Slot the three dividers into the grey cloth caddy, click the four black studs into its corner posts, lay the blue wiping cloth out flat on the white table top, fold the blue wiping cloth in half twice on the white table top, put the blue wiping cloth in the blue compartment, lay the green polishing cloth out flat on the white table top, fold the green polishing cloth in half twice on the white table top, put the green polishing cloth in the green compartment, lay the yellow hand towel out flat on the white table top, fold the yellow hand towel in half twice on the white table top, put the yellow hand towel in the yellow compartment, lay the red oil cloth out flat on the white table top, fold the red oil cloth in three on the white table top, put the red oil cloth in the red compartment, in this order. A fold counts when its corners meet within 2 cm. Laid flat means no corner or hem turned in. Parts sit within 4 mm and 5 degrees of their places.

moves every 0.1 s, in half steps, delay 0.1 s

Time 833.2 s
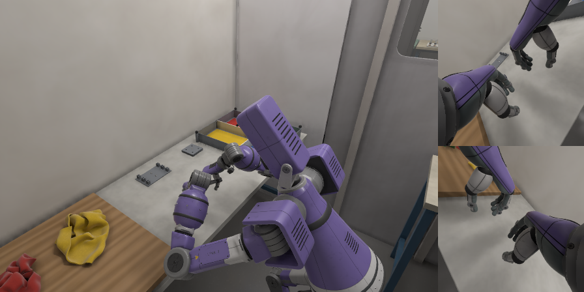C532 R483709491498600500401498515036t515521625i521572625m504572625r487573622e557706527 L467708469499600502549502413036t515479624i521428625m504428625r487427622e466699386

B502534501
B502533501
B502532501
B502531501
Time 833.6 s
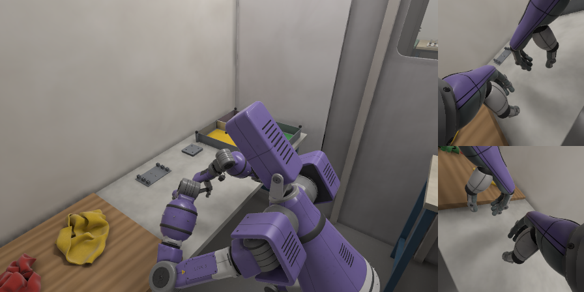C532 R474709479498600500401498515036t515521625i521572625m504572625r487573622e548706515 L458708457499600502550502413036t515479624i521428625m504428625r487427622e457699373

B502530501
B502529501
B502528501
B502527501
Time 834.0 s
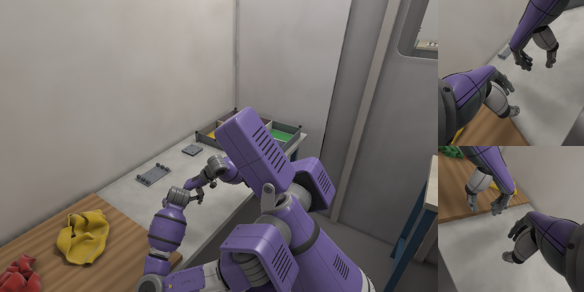C532 R466709469498600500401498515036t515521625i521572625m504572625r487573622e539706504 L450708446499600502550502413036t515479624i521428625m504428625r487427622e448699363

B502525501
B501523501
B501522501
B501520501
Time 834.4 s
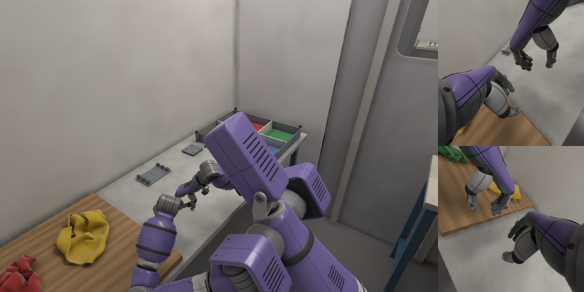C532 R459709460498600500401498515036t515521625i521572625m504572625r487573622e532706495 L443708437499600502550502413036t515479624i521428625m504428625r487427622e442699353

B502519501
B502518500
B501516500
B500514500
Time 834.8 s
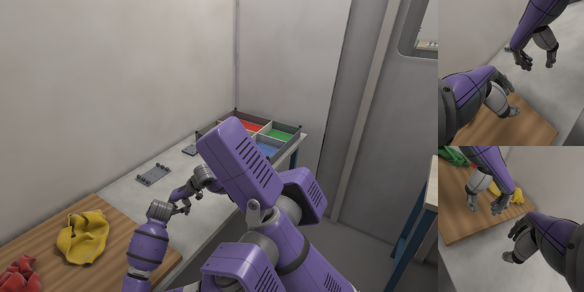C532 R454709453498600500401498514036t515521625i521572625m504572625r487573622e527706488 L438708431499600502550502414036t515479624i521428625m504428625r487427622e437699346

B501512501
B501511501
B501509500
B500508500
